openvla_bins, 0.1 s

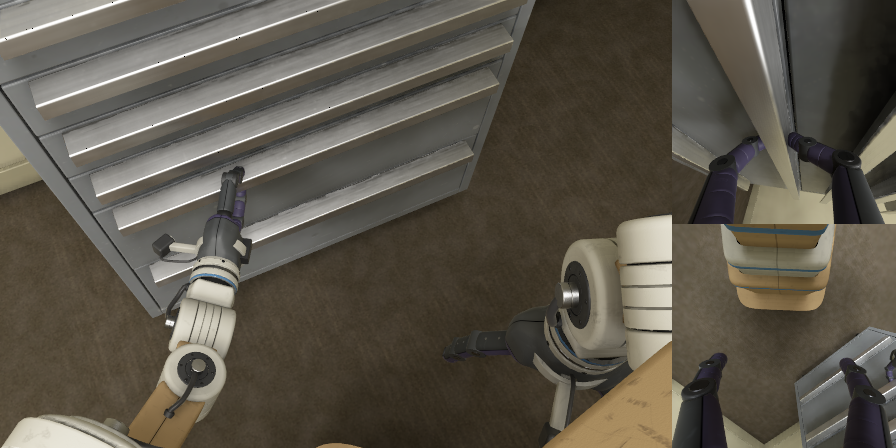R 176 141 622, 0 43 90, -93 -32 15, 126, tips 0 -74 146, 0 74 147. L -134 -62 961, 10 -80 59, 2 -59 -81, 12, tips 0 11 142, 0 -18 146. Camera 1027, 0 -43 -90

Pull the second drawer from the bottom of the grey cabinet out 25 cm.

128 128 128 128 128 128 255 128 128 128 128 128 128 130 132 126 128 128 128 0 128 128 128 128 128 128
